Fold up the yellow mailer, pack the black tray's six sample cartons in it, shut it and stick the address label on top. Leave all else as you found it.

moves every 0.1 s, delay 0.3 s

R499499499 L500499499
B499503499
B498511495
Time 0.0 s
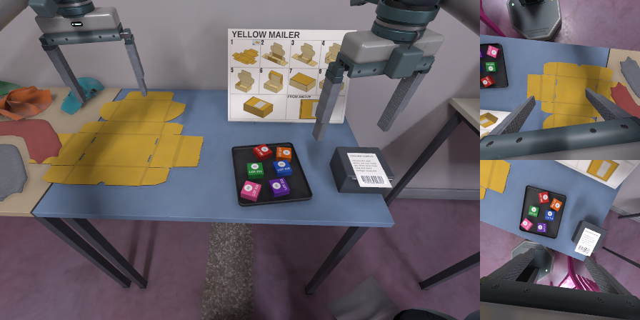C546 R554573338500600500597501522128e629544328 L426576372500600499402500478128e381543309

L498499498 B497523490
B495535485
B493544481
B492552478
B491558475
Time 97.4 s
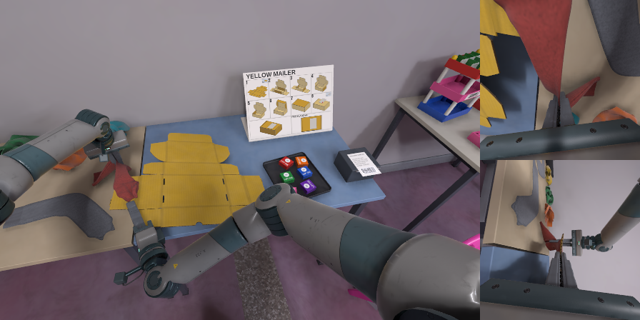C546 R416656348443501582515402512003e526621324 L382671404485595526414500448003e382588302

R504499488
hold
hold
hold
R502498497
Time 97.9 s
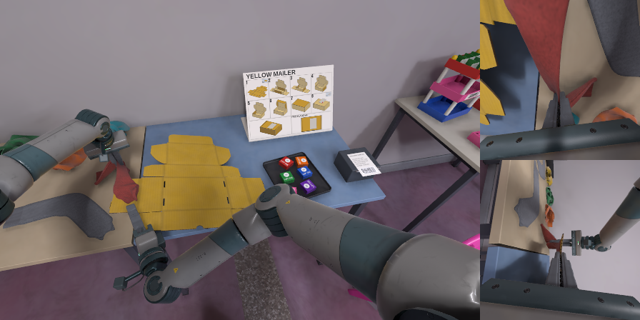C546 R416656345442501582515402512003e526621323 L382671404485595526414500448003e382588302

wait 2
R503499495 L499497502501500500500
R504499494 L499496503502500501500
R504499492 L498495504
R504499492 L498495505502500501500
R504499491 L497495506502500501500
R504498491 L497495506502500501500
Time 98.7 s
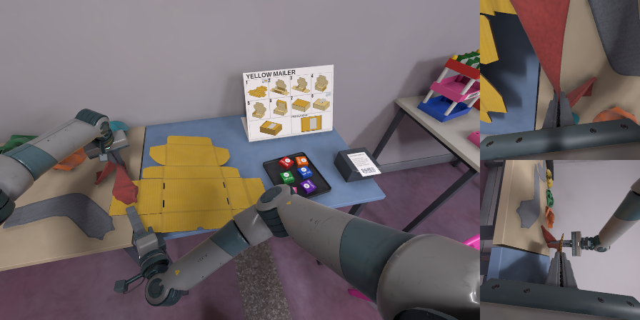C546 R417656344442501581515402512003e527622323 L382670404484595527414500448003e382588302

R504498491 L497495506502500502500
R504499490 L497494506
R504499490 L497494506502500502500
R505499489 L497494506
R505499489 L496494507503500501500
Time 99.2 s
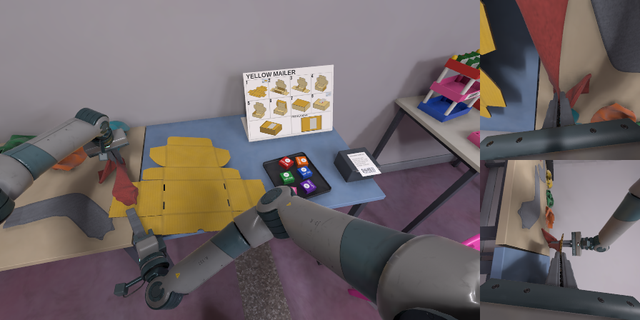C546 R417656342442501581515402512003e527622322 L381669406483594529414500449003e382587303

R505499489 L496494507
R505499489 L496494507503500502500
R505499489 L496494507
R505499488 L496495507503500502500
R505499488e499500499 L496495507
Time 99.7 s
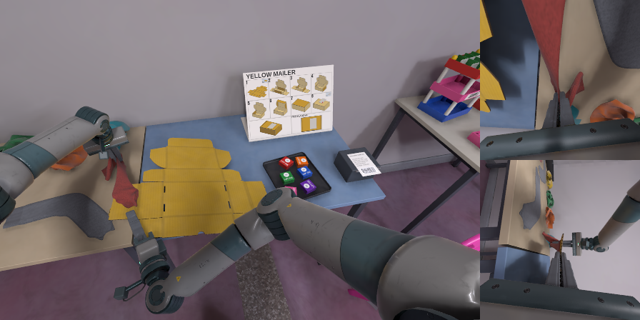C546 R418656340442501581515402512003e527623322 L380668408482593531414501449003e383587303

R505499488 L495494506503499501500
R504499488 L495494506
hold
L497496504501500501500
hold
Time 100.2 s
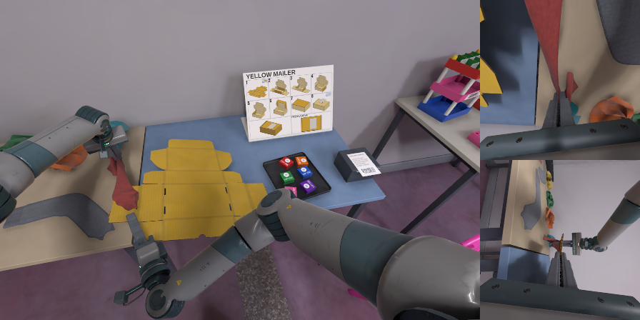C546 R419656338442501581515402512003e527624321 L379667410481592533414501448003e383586303

hold
L498497503501500501500
hold
hold
hold
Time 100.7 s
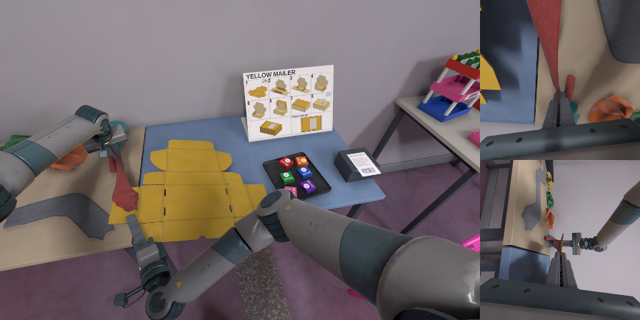C546 R419656337442501581515402512003e527624321 L378666410480592534414501448004e383586304

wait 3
L498496503
R504499492 L497495504502500501500
R505499490 L496494506
R505499489 L495494507503500502500
R505500488 L495494507
R505500488 L495494507503500502500
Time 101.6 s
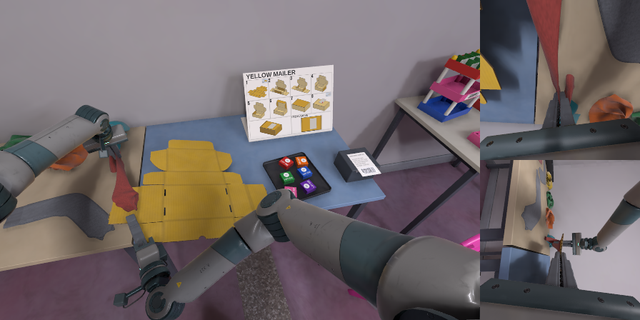C546 R419656337442501581515402512003e527624321 L378666411480592534414500448004e383586304

R505499487 L494493507
R505499488 L494493507503500502500
R505499488 L494493508
R505500488 L494494508503500502500
R506500487 L495493509503500502500
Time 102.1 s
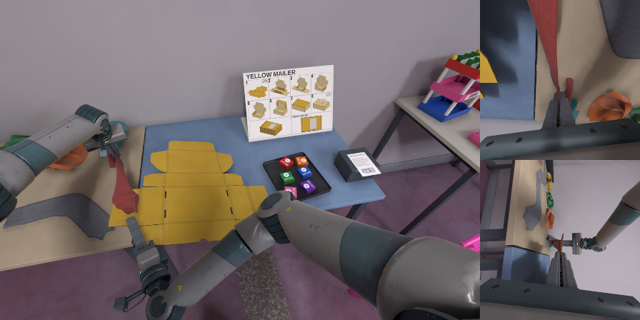C546 R420656335442501581515402512003e527625320 L377665413479591536414500449004e383586304

R506500487 L495493508503500502500
R506500487 L495493508503499502500
R506500488 L495493508503499501500
R506500488 L495493508503500501500
R505500488 L494493508503500502500
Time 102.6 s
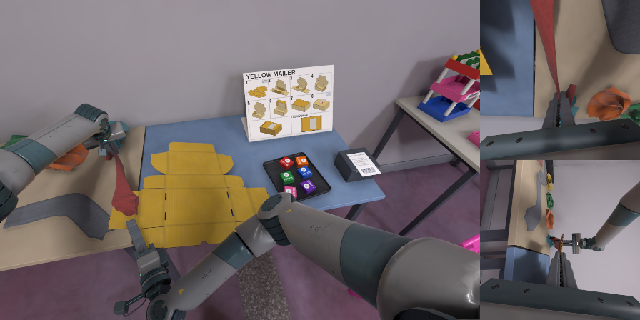C546 R421656333442501581515402512003e527625320 L376664415477589539414500449004e384586304

R505500488 L494493507503500502500
R505500489 L496494506
L497495505
R504500491
hold
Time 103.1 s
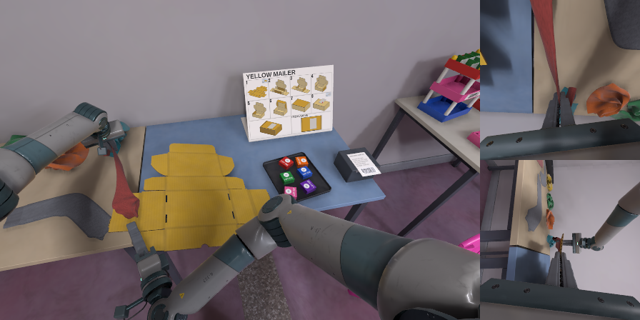C546 R422656331442501581515402512003e528626319 L374662417475588541414500449004e384585305

hold
hold
hold
hold
hold
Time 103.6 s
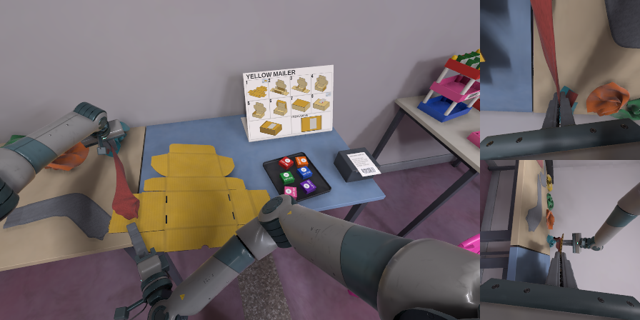C546 R422656330442501581515402511003e528626319 L374662417475588541414500448004e384585305

hold
hold
hold
hold
hold
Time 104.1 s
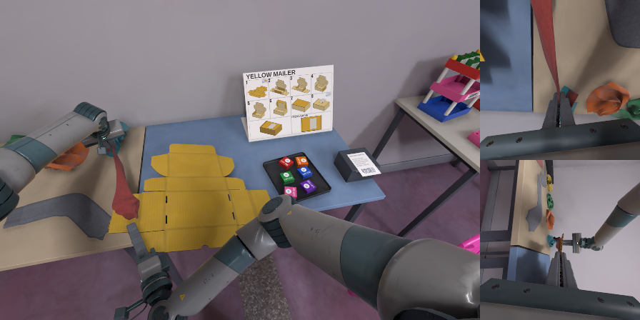C546 R422656330442501581515402511003e528627319 L374662417475588541414500448004e384585305

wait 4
L499497502501503502500
L499497501500507504500
L499497499497513507500
L499497498495520511500e500494503
L501496497492529515500
L502496495490536518500
L502495493488542521500
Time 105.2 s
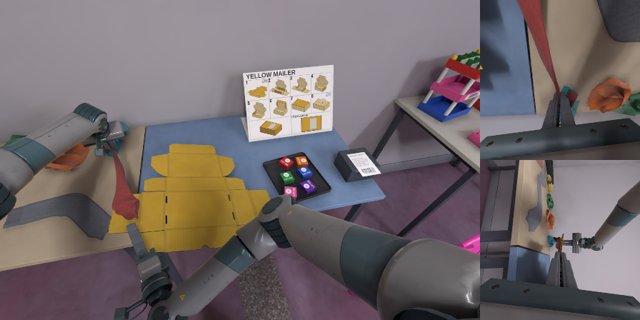C546 R422656330442501581515402511003e528627319 L374662417475587542409494458004e383585304

L503495492488545523500
L503496492487547523500
L503496491487548524500e494489500
L504496491486548524500e495486500
L504496491486548524500e495486499
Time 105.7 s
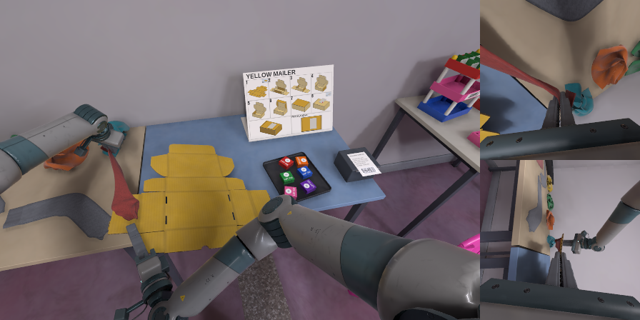C546 R422655330441501581515402512003e528627319 L376661413474587542411462524004e378581302

L503496492486548523500e497488502
L502496494486548523490e499490503
L502497497486548523500e502489505
L500497499486548524500
L500497500486548524500
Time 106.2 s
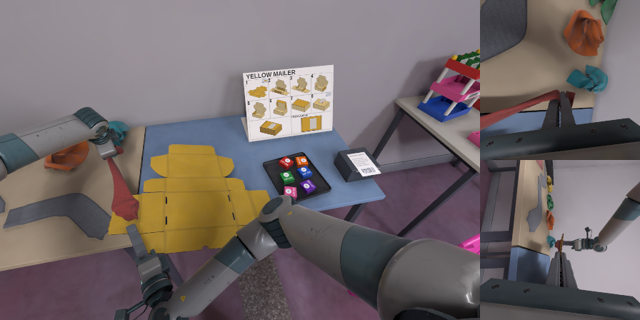C546 R422656329441501581515402512003e528627319 L378661409474587542461451578005e375576301

L499497500486548524500
L498497501486548524500
L498496502486549523500
L498496502486549523500e506489507
L497496502486549523500
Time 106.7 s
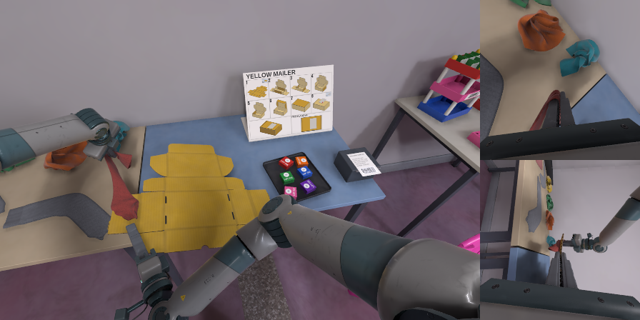C546 R422655330441500581515402511003e528626319 L378661408473587542538470587004e375571302

L497495503486547523500
L497495503487544522500
L496495503489538519500
L495494503490532515500
L495494504492524511500
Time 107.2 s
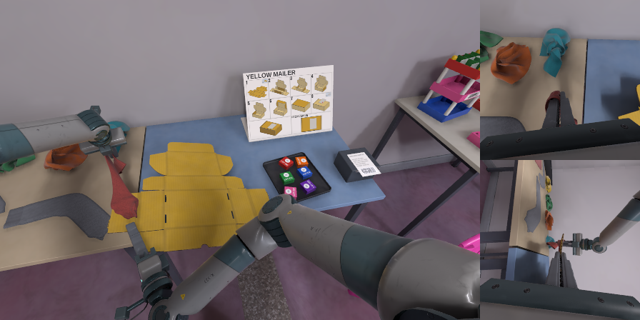C546 R422655331441499581516402511003e528626319 L378662407473586543593512535004e376566304

L496495504494516507500
L496495504497510504500
hold
hold
hold
